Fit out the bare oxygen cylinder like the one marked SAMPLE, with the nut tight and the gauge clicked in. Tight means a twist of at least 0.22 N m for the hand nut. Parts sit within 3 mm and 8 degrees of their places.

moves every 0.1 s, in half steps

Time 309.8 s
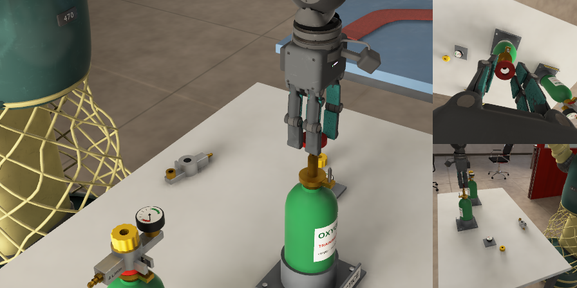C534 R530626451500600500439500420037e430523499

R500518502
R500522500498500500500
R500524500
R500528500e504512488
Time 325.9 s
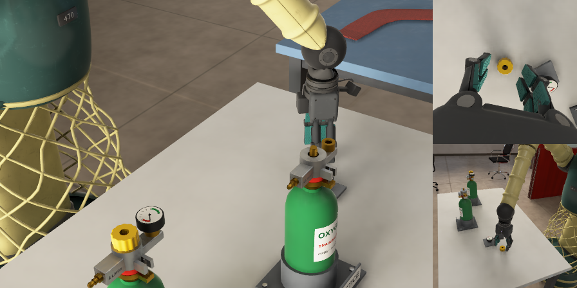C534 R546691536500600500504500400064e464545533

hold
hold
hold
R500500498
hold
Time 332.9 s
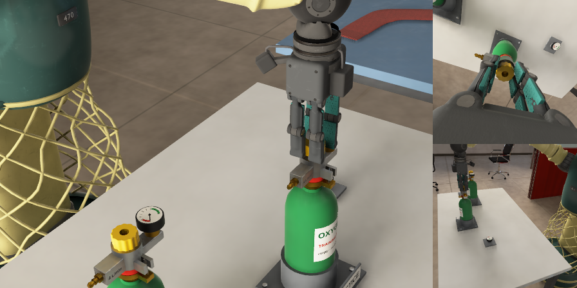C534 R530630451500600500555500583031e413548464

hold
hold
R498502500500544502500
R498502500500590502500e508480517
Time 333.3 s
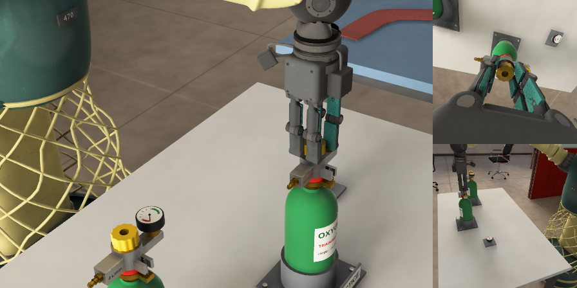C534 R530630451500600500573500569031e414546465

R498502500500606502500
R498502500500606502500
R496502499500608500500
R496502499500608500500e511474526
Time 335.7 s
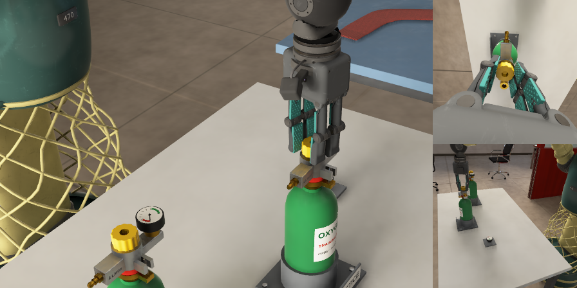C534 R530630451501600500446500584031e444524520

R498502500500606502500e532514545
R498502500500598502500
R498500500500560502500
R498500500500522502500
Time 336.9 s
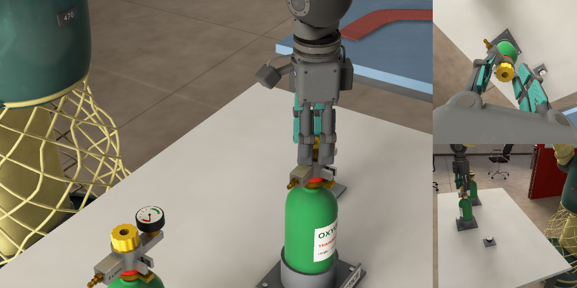C534 R530630451500600500498500600048e450527528

R500502502500466500500
R500500500500438500500
R500498500500414500500
R500498500500402500500
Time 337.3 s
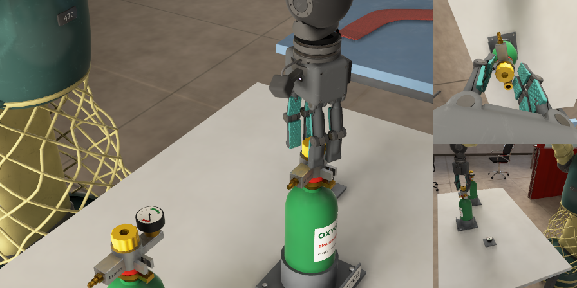C534 R530631451500600500448500585048e447525523

R500498500500400500500
R500498502500400500500
R500498502500402500500
R500500500500402500500
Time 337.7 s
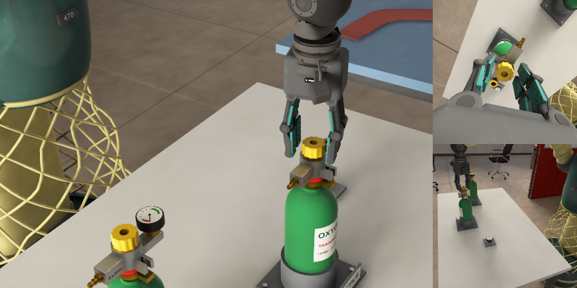C534 R530630451500600499403500525048e440523513

R500500500502400500500e465502443
R500500500502402500500
R500500500500402500500
R500500502500402500500
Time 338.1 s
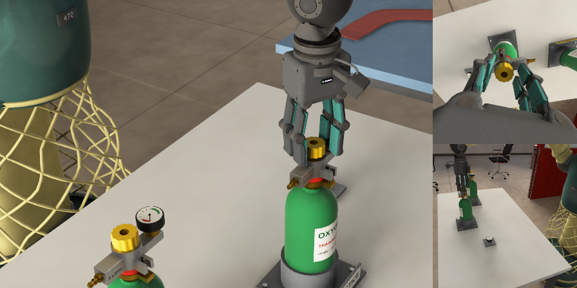C534 R530631451500600500412500452048e433524502

R500498502500400500500
R500498500500400500500e469516447
R500500500502402500500
R498500500502402500500
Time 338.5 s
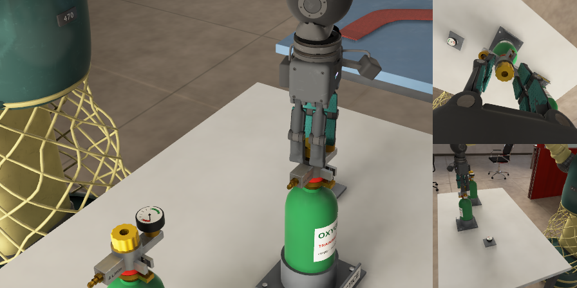C534 R530630450500600500470500405048e427527491

R500500502500400500500
R500500502500402500500
R500500502500402500500
R500500500500402498500
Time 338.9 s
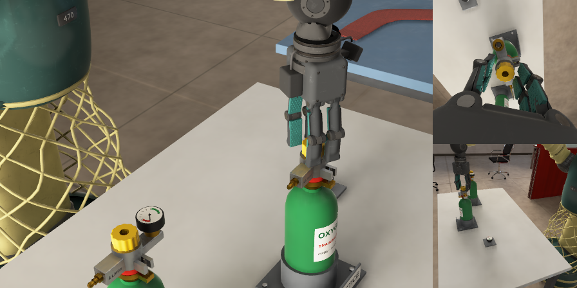C534 R530630451500600500545500410048e422531483

R500500500500402500500e478528457
R500500502500400500500
R500500500502406500500
R500500500500444500500
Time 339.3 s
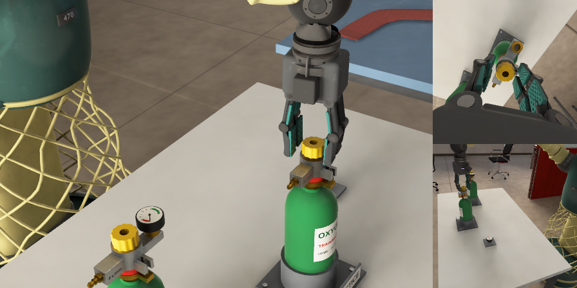C534 R530631450500600500592500460048e418537474

R500500502500482500500
hold
R500498502500500500460
R500498500500500500460
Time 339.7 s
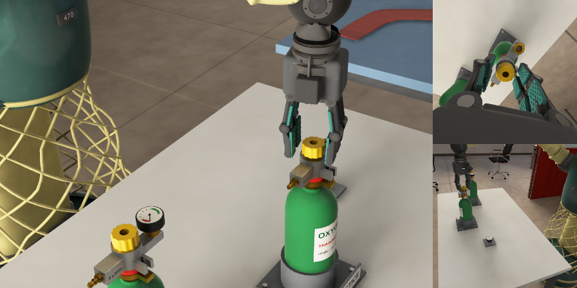C534 R530630451500600500593500464043e417538474

R500500500500502500460
R500500502500502500465
R498500502500508500500
R500500502500546500500
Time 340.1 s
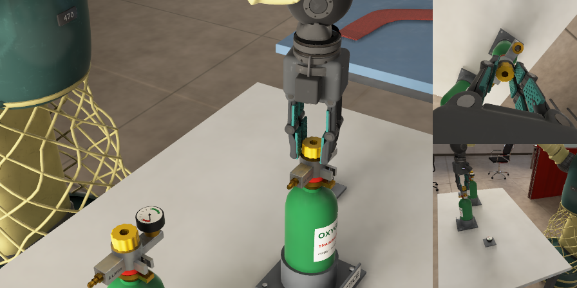C534 R530630451500600500590500456032e418537474

R500500502500586500500
R500500502500604500500e517476535
R500500502500608500500
R500500500500606500500
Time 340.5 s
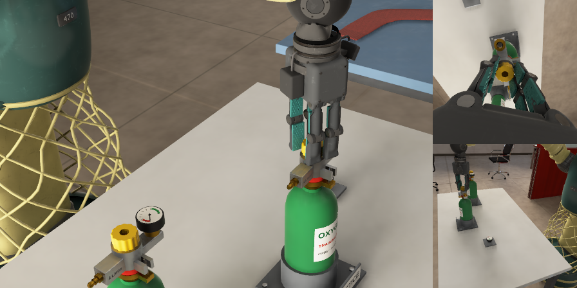C534 R530630451500600500533500406032e421532481

R500500500500606500500
R500500498500608500500e523478541
R500500498500606500500
R500500498500608500500
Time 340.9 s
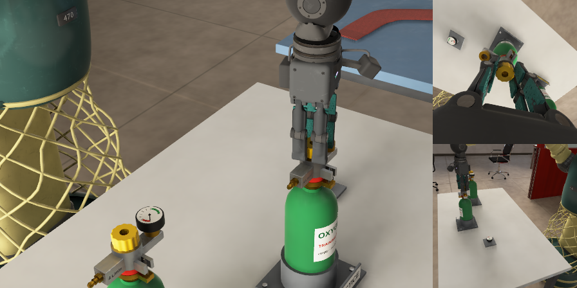C534 R530631451500600500454500411032e426527491

R500498498500608500500
R500498498500606500500
R500498498500608500500e528490546
R500498498500608500500
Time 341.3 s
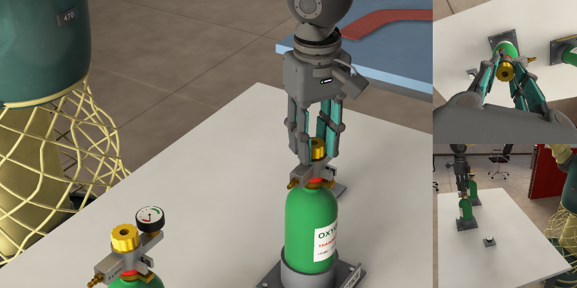C534 R530631451500600500403500474032e433524502

R498498498500606500500
R498498498498606500500
R500500498498606502500
R498500498500608502500
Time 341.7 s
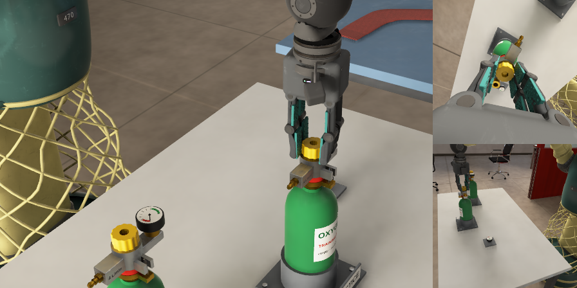C534 R530631451500600500415500553032e440523513

R498500498500606502500
R498498500500606502500e532510549
R498498500500608502500
R496498499500606502500
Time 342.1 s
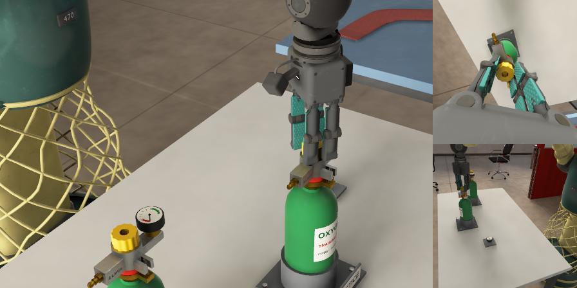C534 R530631451501600500481500598032e448525524

R496498499500606502500
R496500499500608502500
R496498499500600502500
R498498500500562502500
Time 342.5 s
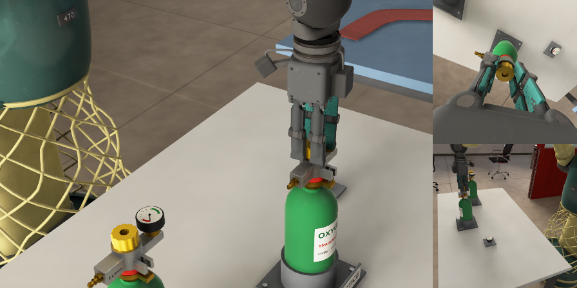C534 R530631451500600500553500585032e455530534

hold
R496498499
hold
R496498499500500500516
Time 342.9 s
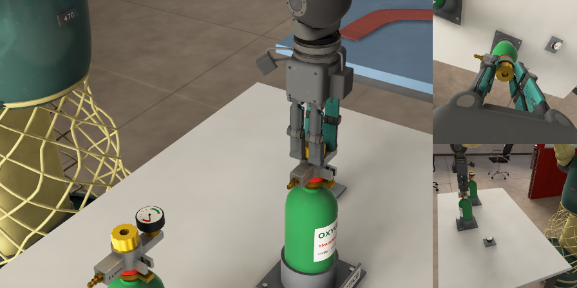C534 R530631451500600500556500583032e456531536

hold
hold
R502502502
R502502502502496502500
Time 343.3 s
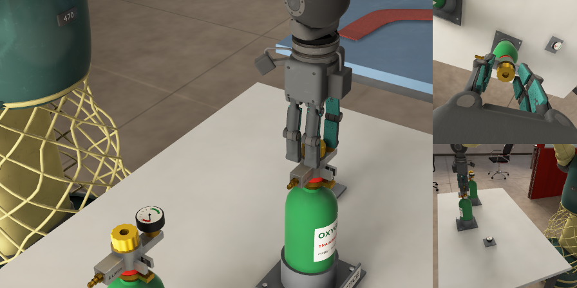C534 R530631451500600500556500583048e455530535

R500500502500484502500
R500500500500466500500
R500500500500436500500
R500500500500410500500
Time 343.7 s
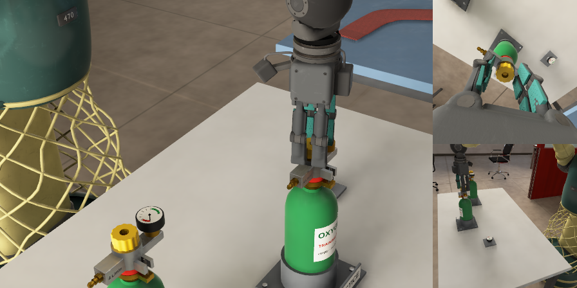C534 R530631451500600500522500598048e454529532

R500500500500400500500e466478453
R500500500500398500500
R500500500500398500500
R500500502502400500500
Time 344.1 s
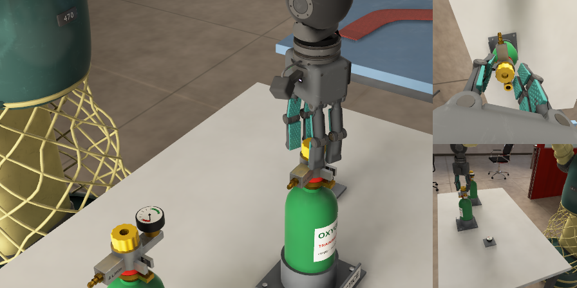C534 R530631451500600499447500585048e446525522

R500498502502400500500
R500498502500398500500
R500498500500398500500
R500500500500398500500
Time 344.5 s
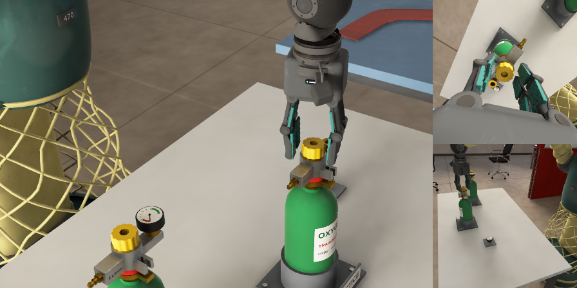C534 R530631451500600499402500522048e440523512

R498500500502398500500
R498500500502398500500e463504443
R500500500500398500500
R500500500500398500500
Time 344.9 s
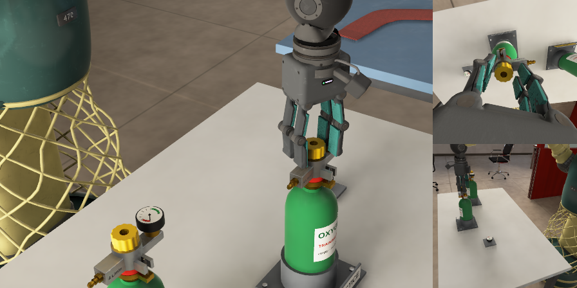C534 R530631450500600500416499446048e432524501

R500500502500400500500
R500498502500398500500
R500498500502398500500
R500500500502400500500e471524448
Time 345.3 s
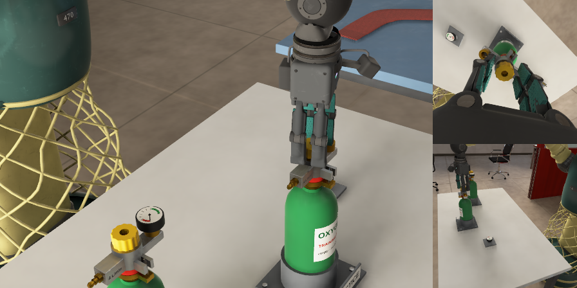C534 R530631450500600500478500403048e426527491

R502502500500400500500
R500500500500398500500
R500498502500398500500
R499498504500398500500
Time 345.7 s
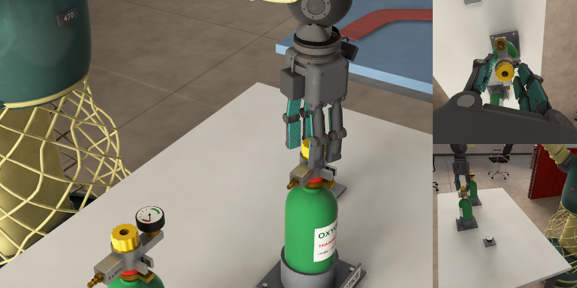C534 R530631451500600499553500415048e421532481

R500500502502400500500
R500500500502404500500e479530461
R500500500500442500500
R498500500500480500500
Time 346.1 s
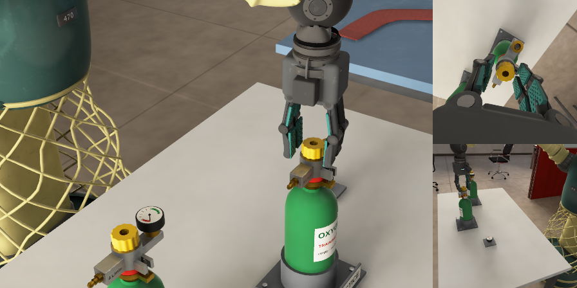C534 R530631450500600500590500456048e418537474

hold
R501498504500502500460
R500500502500502500460
R500500500500500500460
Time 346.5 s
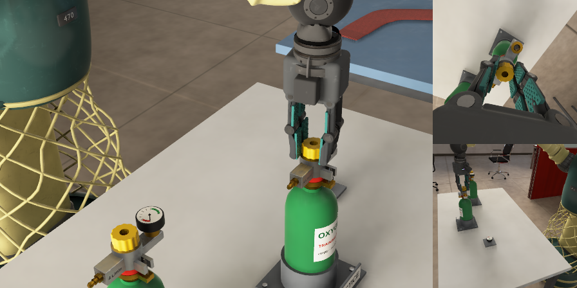C534 R530631451500600500590500456031e418537474

R498500502500500500490
R498500502500508500490
R498500502500546500490
R498500502500586500500
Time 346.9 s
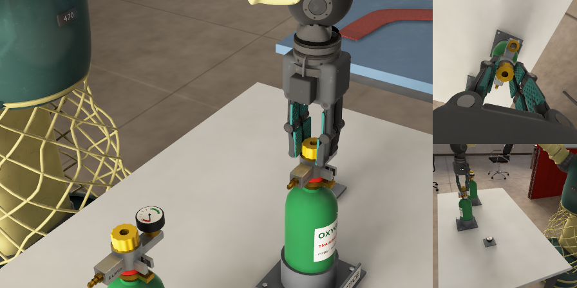C534 R530631451500600500577500437031e418536476

R498500502500604500500
R498500502500608500500e517474537
R498500502500608500500
R496500499500610500500
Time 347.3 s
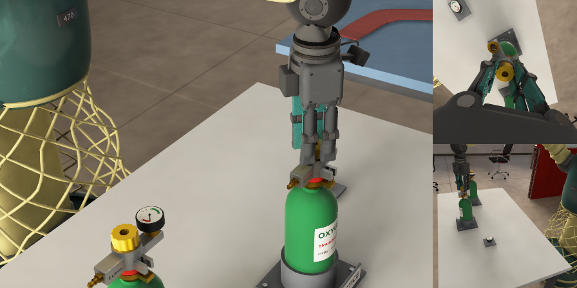C534 R530631451501600500507500400031e422530484

R498500500500610502500
R498500500500608502500e526482544
R498500500500610500500
R498500500500610500500
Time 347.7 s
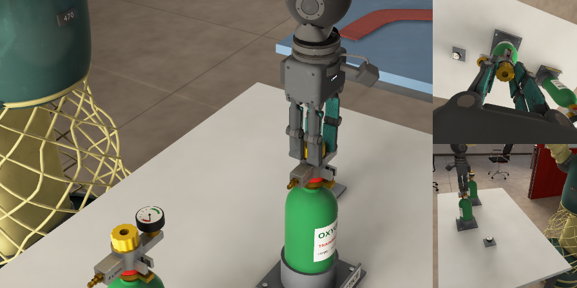C534 R530631451501600500431500428031e428526494

R498500500500608500500
R498498500500606500500
R498498498500608500500
R496498497500608500500
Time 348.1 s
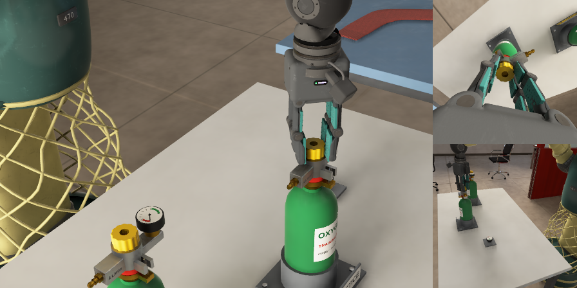C534 R530631451500600500400500501031e436523506

R496498497500608500500e530500546
R496498497500608500500
R496498497500608500500
R496498497500606502500
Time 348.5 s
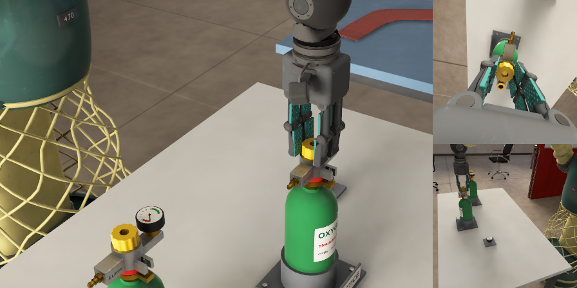C534 R530631451501600500433500574031e442524517

R496498497500608502500
R496498497500608502500
R496498497500608502500
R496498497500608502500
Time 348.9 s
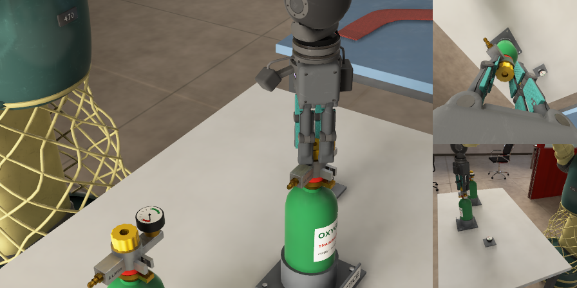C534 R530631451501600500508500600031e450527528

R496498497502608502500e531522537
R496498497502600502500
R496498497502562502500
R496498497500522500500
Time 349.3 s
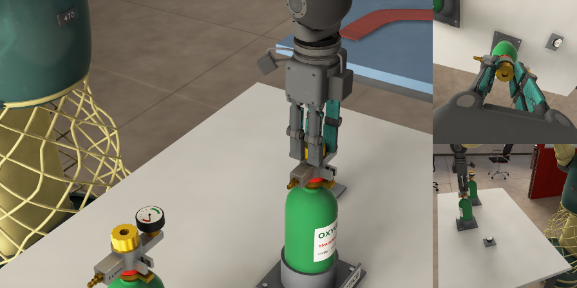C534 R530631451500600500562500579031e456531535

hold
hold
R496498497500500500517
hold
hold
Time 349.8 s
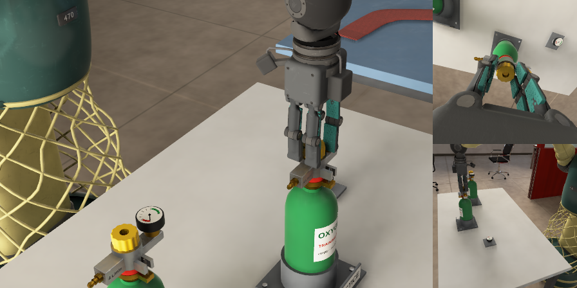C534 R530631450500600500562500578047e456531535

hold
R502500502500496500500
R500500502500484500500
R500500502500466500500
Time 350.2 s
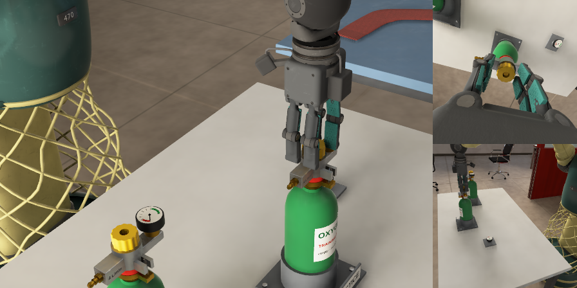C534 R530631450500600500558500582048e455530535

R500500502500436500500
R500500500500410500500
R500500500500400500500
R500498500500396500500
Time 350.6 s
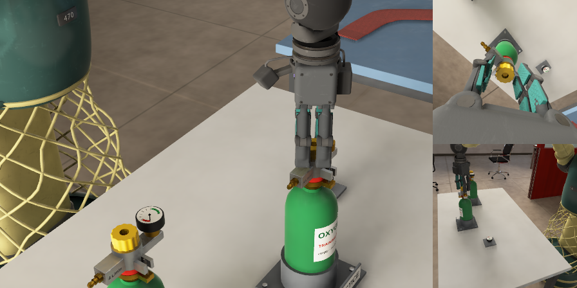C534 R530631450500600500500500600048e451527528

R500498502500396500500
R500500502500398500500
R500500500500396500500e465490447
R500498500500396500500
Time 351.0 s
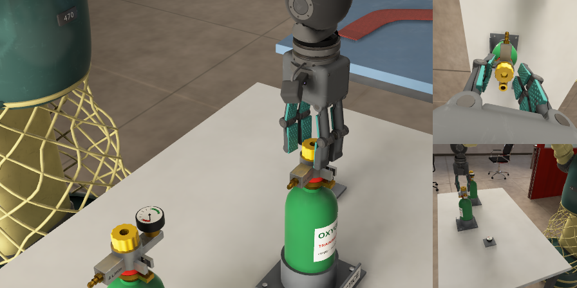C534 R530631451500600500428500570048e443524518

R500498500500396500500
R500498502500396500500
R500500502500396500500
R498500500502398500500
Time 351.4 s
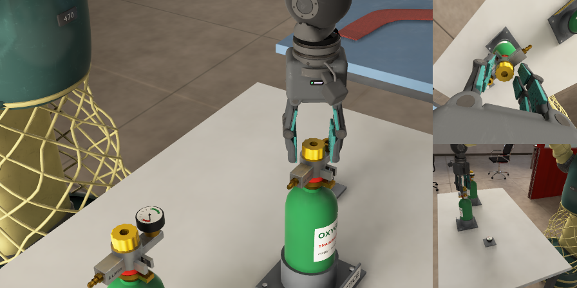C534 R530631451500600499400500497048e436523507

R498500500502398500500
R500500500500396500500e467510443
R500500500500396500500
R500498500500396500500
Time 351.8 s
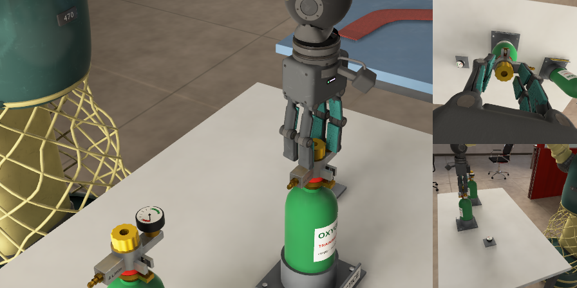C534 R530631450500600500432500426048e429525495

R500500500500396500500
R502500502500398500500
R502500502500398500500
R500500500500396500500e474528452
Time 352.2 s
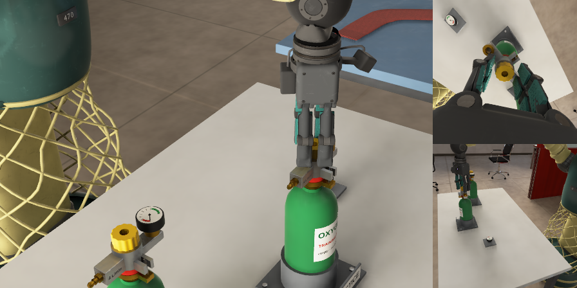C534 R530631450500600500505500400048e424529486

R500500500502396500500
R500500500502396500500
R500500500500396500500
R500500502500404500500
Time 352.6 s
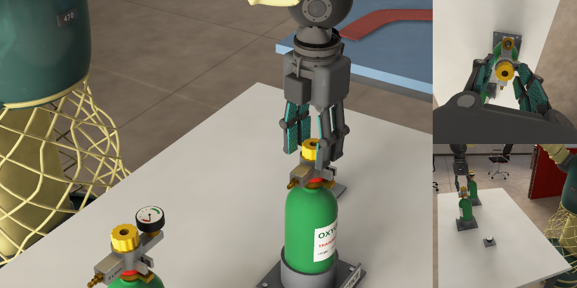C534 R530631450500600500575500434048e419536477

R500500502500442500500
R500500500
R500498502500498500500
R500498502500500500460
